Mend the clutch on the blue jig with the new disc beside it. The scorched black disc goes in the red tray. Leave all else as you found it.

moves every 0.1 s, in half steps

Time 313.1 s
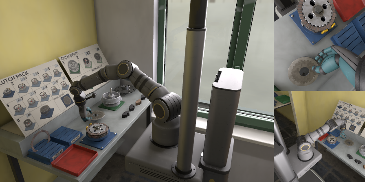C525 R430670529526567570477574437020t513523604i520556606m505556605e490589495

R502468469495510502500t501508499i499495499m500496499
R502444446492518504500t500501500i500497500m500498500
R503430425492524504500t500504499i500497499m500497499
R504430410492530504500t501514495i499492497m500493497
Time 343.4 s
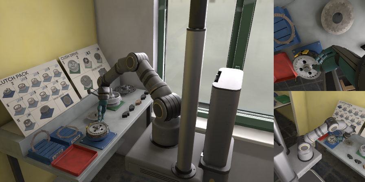C525 R448665508495540408502592540013t513527605i520552605m505553605e501579497

R500494494
R501494492m500498500
R501496492
hold
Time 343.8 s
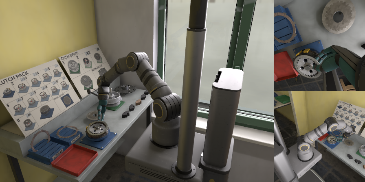C525 R448664507495539408502592539012t513527605i521552605m505552605e502578497

R501498496m501500500
hold
hold
hold
R501498498
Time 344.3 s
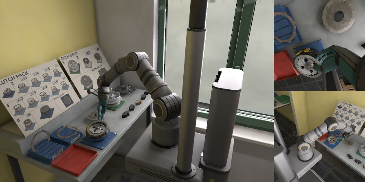C525 R448664507495539408502592539012t513527605i521552605m506552605e502578496

R499498496
R500498494
hold
R500498500
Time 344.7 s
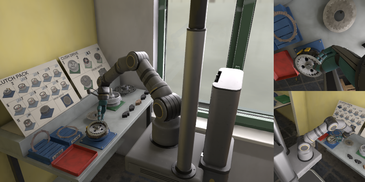C525 R448664506495539408502592539013t513527605i521552605m506552605e502578496

R500500506
hold
R500500506
hold
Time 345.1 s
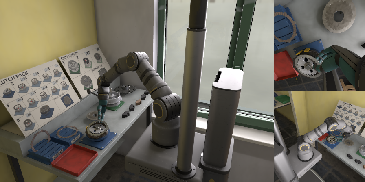C525 R448664507495539408502592539013t513527605i521552605m506552605e502578496

hold
hold
Rt500504500i499498500m500497500
Rt500506500i499496500m500495500
Rt500506500i500496500m500495500
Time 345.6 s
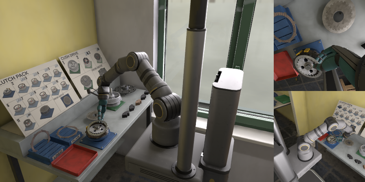C525 R448664507495539408502592539006t513531605i520549605m506549605e502578496

Rt500506500i500496500m500494500
Rt500506500i500496500m500494500
Ri500495500
Rt500501499i500495500m499500499
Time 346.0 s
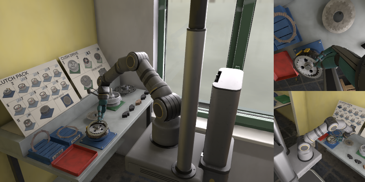C525 R448664507495539408502592539000t513534606i520545606m506545606e502578497

Rt500506498i499499499m499497498
Rt501511496i499498498m499495497
R500496500t501512496i499498498m500494498
R501494498i499497499
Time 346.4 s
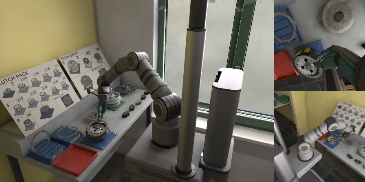C525 R448664507495539408502592539000t513535605i520546605m506545606e502578496

R499490497497500501500i499496499
R499490496491500501500t501510497m499494497
R499488497480500502500
R501486498468500501500
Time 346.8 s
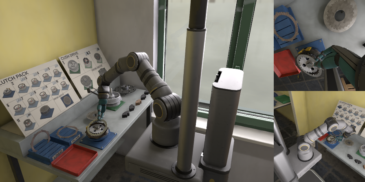C525 R448662506495533406502594533000t513535605i520546605m506544606e502579497

R500486500461500503500
R500484500457500502500
R500486500463500502500
R500490500470500502500
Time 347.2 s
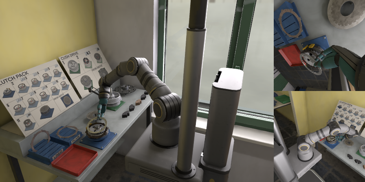C525 R448659506495512401501599512000t513535605i520546605m506544606e502586502

R502494501480500502500
hold
hold
hold
